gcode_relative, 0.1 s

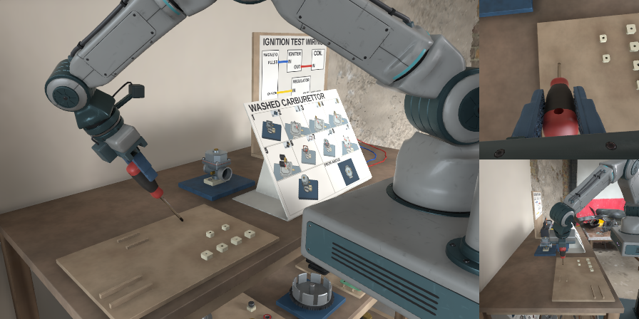R 483 351 153, 9 -55 -83, -99 -15 -1, 31. Base. Camera -223 633 407, 77 -57 -30, -60 -80 0

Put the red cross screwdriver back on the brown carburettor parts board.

G91 G1 X-0.5 Y2.8 Z-2.9 A0.9 B0.1 C0.0 S21.7
